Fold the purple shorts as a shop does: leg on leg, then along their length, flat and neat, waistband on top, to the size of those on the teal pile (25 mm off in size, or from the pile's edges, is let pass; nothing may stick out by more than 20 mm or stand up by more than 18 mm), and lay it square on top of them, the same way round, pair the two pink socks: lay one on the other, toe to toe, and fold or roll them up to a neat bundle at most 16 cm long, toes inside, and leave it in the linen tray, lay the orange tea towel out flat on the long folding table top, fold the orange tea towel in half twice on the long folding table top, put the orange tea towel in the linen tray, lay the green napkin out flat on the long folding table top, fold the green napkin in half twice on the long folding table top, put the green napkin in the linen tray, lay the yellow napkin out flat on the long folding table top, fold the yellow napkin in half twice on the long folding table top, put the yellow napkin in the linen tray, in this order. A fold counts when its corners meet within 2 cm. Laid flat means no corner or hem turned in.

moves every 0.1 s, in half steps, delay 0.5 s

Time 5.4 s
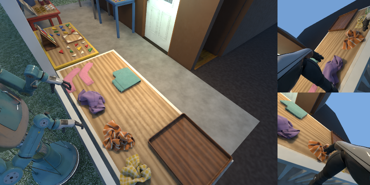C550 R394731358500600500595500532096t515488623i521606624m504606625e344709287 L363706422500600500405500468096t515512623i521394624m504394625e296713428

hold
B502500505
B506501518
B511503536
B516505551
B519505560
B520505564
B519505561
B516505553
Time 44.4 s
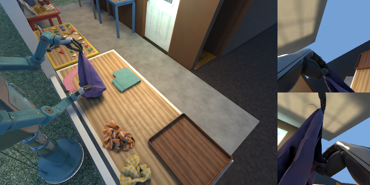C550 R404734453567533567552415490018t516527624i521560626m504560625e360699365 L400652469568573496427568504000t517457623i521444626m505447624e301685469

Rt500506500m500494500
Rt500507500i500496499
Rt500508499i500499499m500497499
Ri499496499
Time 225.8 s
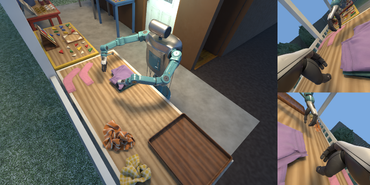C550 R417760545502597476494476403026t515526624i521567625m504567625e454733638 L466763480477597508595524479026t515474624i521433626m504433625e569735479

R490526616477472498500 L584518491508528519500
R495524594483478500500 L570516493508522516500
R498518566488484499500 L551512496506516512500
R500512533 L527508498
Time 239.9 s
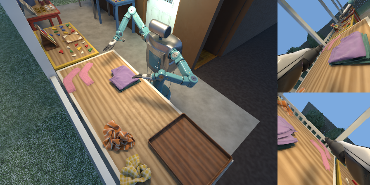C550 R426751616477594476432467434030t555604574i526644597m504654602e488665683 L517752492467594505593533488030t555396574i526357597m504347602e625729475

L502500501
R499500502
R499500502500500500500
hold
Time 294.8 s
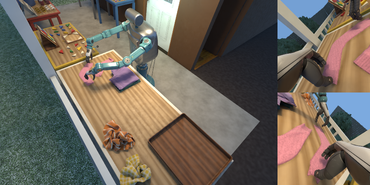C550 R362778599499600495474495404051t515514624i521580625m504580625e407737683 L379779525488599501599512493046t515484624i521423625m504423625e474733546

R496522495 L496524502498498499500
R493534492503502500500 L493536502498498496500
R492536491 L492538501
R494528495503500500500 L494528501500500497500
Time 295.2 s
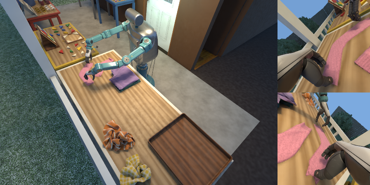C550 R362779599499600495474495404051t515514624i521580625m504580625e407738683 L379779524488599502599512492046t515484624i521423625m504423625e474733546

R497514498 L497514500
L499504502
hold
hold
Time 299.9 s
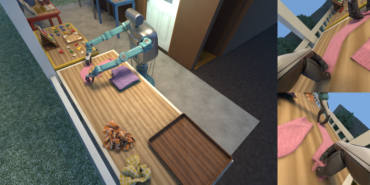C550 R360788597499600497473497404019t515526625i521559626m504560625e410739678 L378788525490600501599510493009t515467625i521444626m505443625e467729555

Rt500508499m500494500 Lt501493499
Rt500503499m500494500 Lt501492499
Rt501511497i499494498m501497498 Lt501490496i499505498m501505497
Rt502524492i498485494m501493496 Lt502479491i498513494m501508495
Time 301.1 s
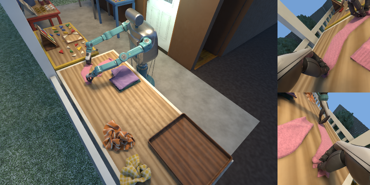C550 R360788597499600497473497404000t516536625i522550626m506550625e409739678 L378788525490600501599510493000t513453623i521452625m505455624e467730555

hold
hold
L502508501
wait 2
Le493492510
R500506500
R503498502498502499500 L499500502e510512487
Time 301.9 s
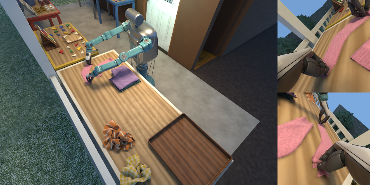C550 R360788597499600497473497404000t517536625i522550626m508550625e409739678 L378788525490599501599510493000t513453623i521452625m505455624e467730555

R504486505 L499486504500504500500
R510470510497504500500 L500470513502506501500
R515454516496508502500 L502454517500508503500
R520454523496508502500 L503452520502508501500
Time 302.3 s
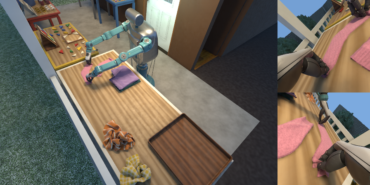C550 R360788597499600497473497404000t517536625i522550626m508550625e410739678 L378788525490599500599510493000t513453623i521452625m505455624e466728556

R520458523496508499500 L502456521502510501500
R523466522496510499500 L499462522502510501500
R525472524497512500500 L499470524502508501500t503503501i500498500m499495501
R528476529499514502500 L498474529500508500500
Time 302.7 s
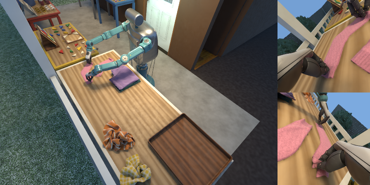C550 R362782599498600495470495405000t517536625i522550626m508550626e408740684 L378783527489599501599511489000t513453623i521452625m505455624e472733549

R532478531500516500500 L499478532500510500500t503498500i500503499m500497500
R535480534498516499500 L498480533500510500500t504480491i498516493m500504497
R539482535498516499500 L495480536500508500500t504478490i498517492m500505497
R541486536500518500500 L495484536500508500500t504485493i498513494m500503498
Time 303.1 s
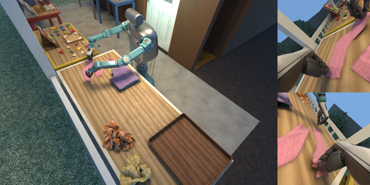C550 R367774604497600492463492407000t517536625i522550626m508550626e406741694 L378775532489599502598511483000t513454623i521451625m505454624e474732546

R542486537500518500500 L495486536502510501500
R541488536500516500500e502500537 L496492535502510501500t505484493i499513494m501504498
R540492533500516500500 L499496534500510500500t505482492i497514494m501505498
R543498530501514498500 L502500534500510497500t504482491m501505497
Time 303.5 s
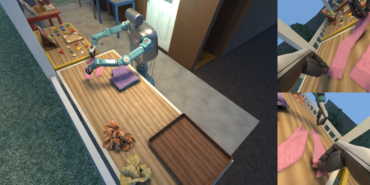C550 R374770611496600492453491412000t517536625i522550626m508550626e406742704 L377770539489599503597511477000t512452623i521451625m504452624e474731546

R548502526501514498500 L502502534501512498500t504486494i497511495m501504498
R552502524501514498500 L500504533500512500500t504489496i499509496m501503499
R553500523501514498500 L502504534500512500500t505488494i499510495m500504498
R553502520501514498500 L503502532498514499500t504487494m500504498
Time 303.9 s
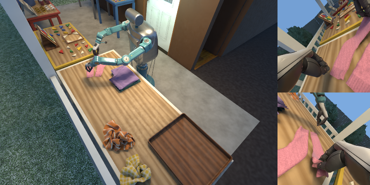C550 R383768618494599492442490419000t516536625i522550626m508550626e407743712 L376768546489599504595512470000t513451622i523452625m504452624e474732546

R552504517501512498500 L506502529500514497500t504487494
R552504511501512498500 L508502526500512497500t505482491i497513493m501506497
R548504506504514498500e499506482 L510502523501512498500
R544506501504512498500 L515506516500512500500t505481491i497513494
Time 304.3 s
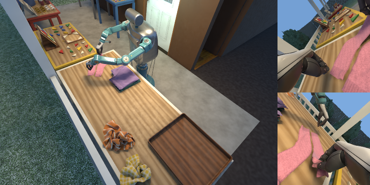C550 R393768624494600493434490426000t516536625i522550626m508550626e409745715 L377768553490599504592511462000t513451623i522452625m504452624e473733547

R540510497504508498500 L518512509498510499500t504479489i495512494m501507496
R540520493502504497500 L525522504498508496500t504480490
R538526489504502495500 L531528496498508496500t505482491i498512494m500506497
R539534485 L538536486498508496500t504481491i497512494m500507497
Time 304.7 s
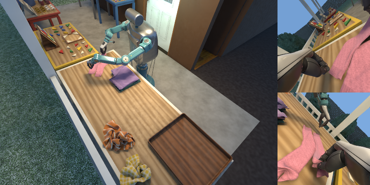C550 R404768626494600494427492432000t516536625i522550626m508550626e409747713 L378769559492600505588510454000t514450622i524454623m504452624e473734548

R537540481502502497500 L541540479498508496500t504482491
R530536483502502497500 L536538479500508497500t505483492i498511494m501506497
R521526486 L528530483500506497500t505484492i499511495m500506497
R512516491 L517518490t505483492
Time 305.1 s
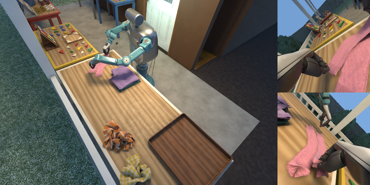C550 R412772625496600496424494435000t516536625i522550626m508550626e410750708 L383773560494600504585508448000t514450622i522454624m505451624e476737546

L508506496t505482491i499512494m500507497
Lt506484493i501511495m501506497
Lt506485493i501510495
hold
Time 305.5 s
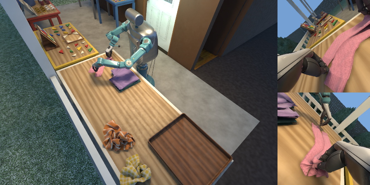C550 R419779622498600498423497436000t516536625i522550626m508550626e413755703 L391780556496600503582505443000t512450622i520454624m505451624e482741542

Lt506484493i499510495
Lt504483491m501507497
hold
hold
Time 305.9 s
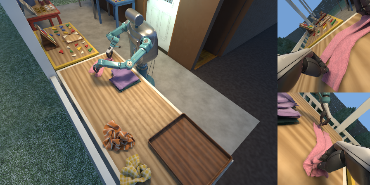C550 R419780621498600498423497436000t516536625i522550626m508550626e413755703 L392781555496600503582505443000t512451622i520454624m504451624e483742542

Lm500507496
hold
Lt503483491
Li495509495m500507496
Lt503482491
L499498502t503484492i496508496m500507497
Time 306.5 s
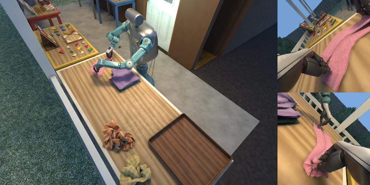C550 R419780621498600498423497436000t516536625i522550626m508550626e413755703 L392781555496600503582505443000t515448621i524456623m505451624e482742542

L490486507500496500500t503498498i498500499m500497500
L479474512498488499500t501523503i499481503m500480502
L470468517498482499500t501534504i499467502m499475502
L464466521498480499500t503533505i500468503m500473502
L462476524500478497500t502525501i499479500
L458488529498476499500
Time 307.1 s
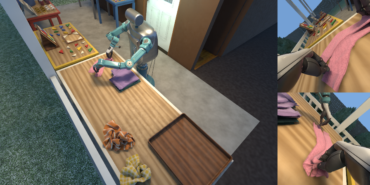C550 R419780621498600498423497436000t516536625i522550626m508550626e413755703 L391780556496600503583505444000t514448621i523454623m504450624e482741542

L455502533498476499500
L452512537498476499500
L455520536500476500500
L463526532500478500500
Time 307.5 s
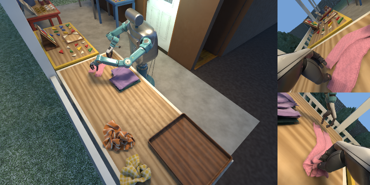C550 R419780621498600498423497436000t516536625i522550626m508550626e413755703 L384774560498600502590503456044t516481625i522422626m504422626e476737546

L476534519500482500500
L486540509499490502500
L495540504499496502500
L499530502
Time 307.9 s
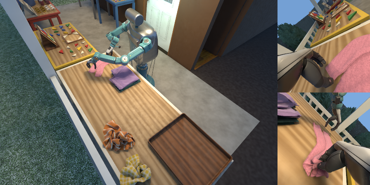C550 R419780621498600498423497436000t516536625i522550626m508550626e413755703 L375776567499600501596502472052t515487624i521420625m504420626e469736554

L502518501
hold
hold
hold
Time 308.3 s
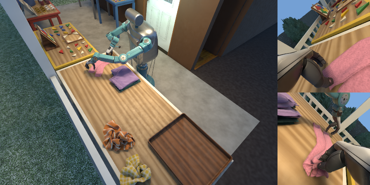C550 R419780621498600498423497436000t516536625i522550626m508550626e413755703 L371783570498600501598502481052t515487624i521420625m504420626e467738559

hold
L501504498
L501510498
L501512498
L500512500
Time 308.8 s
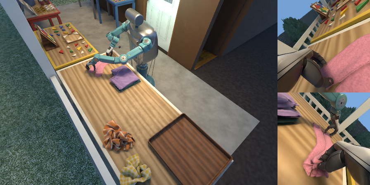C550 R419780621498600498423497436000t516536625i522550626m508550626e413755703 L371786570498600501598502481052t515487624i521420625m504420626e467739559

L500512500
L500512500498498499500
L500512500
L500500500500500500500
Lt500499501m500499500
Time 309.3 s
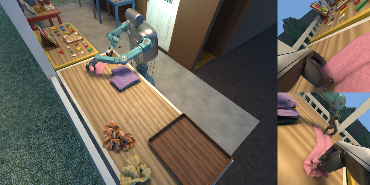C550 R419780621498600498423497436000t516536625i522550626m508550626e413755703 L372787570498600501598502481052t515487624i521420625m504420626e467740560

hold
hold
hold
hold
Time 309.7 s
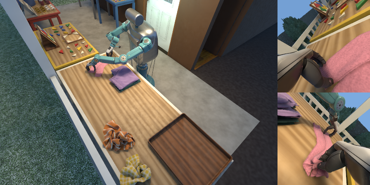C550 R419780621498600498423497436000t516536625i522550626m508550626e413755703 L371788570498600500598501482052t515487624i521420625m504420625e467740560

hold
L500504500
hold
L500506500t500500499
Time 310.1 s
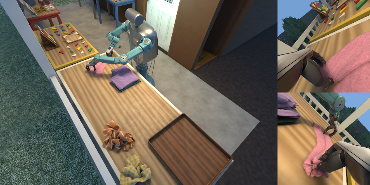C550 R419780621498600498423497436000t516536625i522550626m508550626e413755703 L372788570498600500598502481052t515487624i521420625m504419625e467740560

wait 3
Li500501500m500501500
L500506500t500495501i500505500m500505500
hold
L500508500i500505500m500505500
Lt500495500i500505500m500505500
Li500505500m500505500
Lt501495500i500505500m500505500
L501508498500500500500t501494500i500505500m500505500
Li500505500m500505500
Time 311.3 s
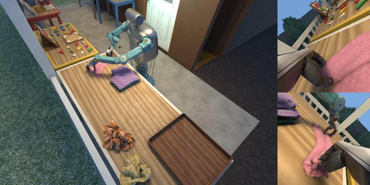C550 R419780621498600498423497436000t516536625i522550626m508550626e413755703 L372788570498600500598502481046t515486625i521424625m504424625e467740560

L498506499t501493500i500505500m500505500
Li500505500m500505500
L498508499t500493500i500505500m500505500
L500508500t500493500i500505500m500505500
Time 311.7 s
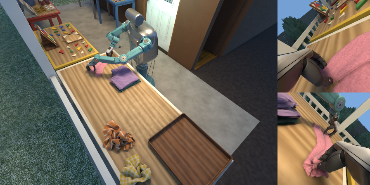C550 R419780621498600498423497436000t516536625i522550626m508550626e413755703 L372788570499600500598501481038t514484625i521431625m504431625e467740560

Lt500493500i500505500m500505500
Lt500492500i500505500m500505500
Lt501492499i500506500m500505500
Lt501491499i500506500m500506500
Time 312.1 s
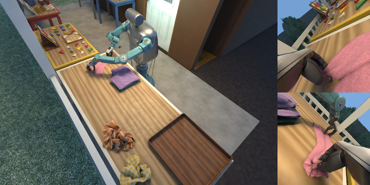C550 R419780621498600498423497436000t516536625i522550626m508550626e413755703 L372788570499600500598501481028t515479625i521437625m504437625e467740560

Lt501492500i500506500m500506500
Lt500494500i500507500m500506500
Lt500493500i500507499m500506500
Lt500491499i500506498m500506499
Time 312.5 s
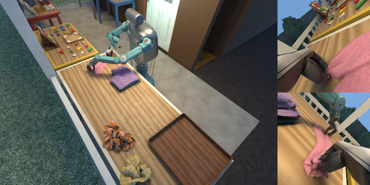C550 R419780621498600498423497436000t516536625i522550626m508550626e413755703 L372788570499600500598501481015t514473625i521443626m504443626e467740560

Lt501491497i500505498m500503498
Lt502483495i499510496m501505497
Lt503476492i498515494m501508496
Lt503475491i497516493m501509496
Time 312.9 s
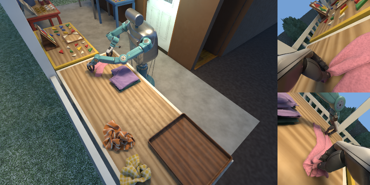C550 R419780621498600498423497436000t516536625i522550626m508550626e413755703 L371788570498600500598502481004t515468625i521449626m504449626e467740560

Lt503475491
hold
hold
hold
hold
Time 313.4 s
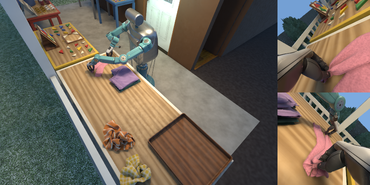C550 R419780621498600498423497436000t516536625i522550626m508550626e413755703 L372788570498600500598502481001t514467625i519450625m504451626e467740560

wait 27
R500496500 L502494497
R498492499 L504480495501498498500
R498486499 L505462494502496501500
R501486498 L508454493t502474491
R503486500 L511456488500496500500
R503490500 L514464485501494498500
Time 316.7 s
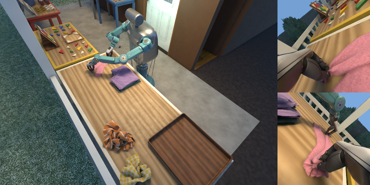C550 R419779621498600498423497436000t516536625i522550626m508550626e413755703 L372788570499600500598501481001t515467625i523452625m505451626e467740560

R503492500 L520474480501494498500
R504494498 L527484478500492500500
R505494496 L536490472500490500500
R506496495 L541490469500490500500
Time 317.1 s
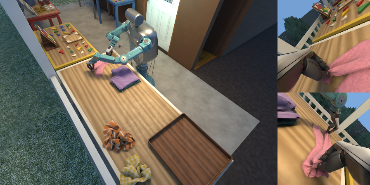C550 R419777621498600498423497436000t516536625i522550626m508550626e412754702 L373779568498600501599502484000t515467626i523452625m505451626e469738556

R506496495 L542492467500490500500
R508498496 L541496469501490498500
R508502496 L539502472501492498500
R508506496 L538510473500492500500
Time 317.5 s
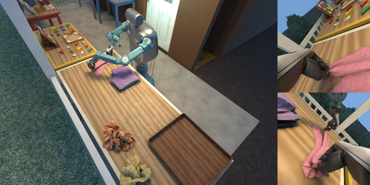C550 R420775621498600498423497436000t516536625i522550626m508550626e412754700 L379775564498600501599502490000t515467626i523452625m505451626e474739549

R508514496 L535520474500492500500
R508518496 L531526478500494500500e534510478
R507518498 L525526484500494500500
R506516499 L518520489
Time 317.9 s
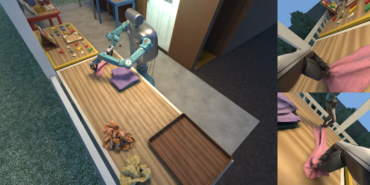C550 R422775620498600498424497436000t516536625i522550626m508550626e412754699 L387774557498600501600502497000t515467626i523452625m505451626e482741542

L509510494501498498500
hold
hold
hold
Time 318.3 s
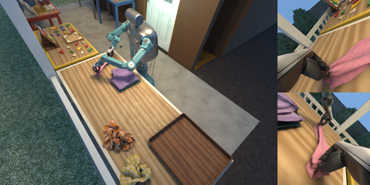C550 R423778619498600498423497436000t516536625i522550626m508550626e413756698 L394779552498600501600502502000t514467626i523452625m505451626e489744538

hold
hold
hold
hold
hold
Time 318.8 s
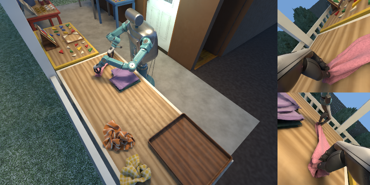C550 R424779619498600498423497436000t516536625i522550626m508550626e414756698 L395780552499600501600501503000t514467626i523452625m505451626e490744537

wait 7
R493490502 L493492502
R488480506 L488482506
R481476508500502500500 L481476508497500500500
R478478509 L481480508
R481484508 L484488508
R484492508 L487496508
R490508507 L489508504
R494522505 L492522504
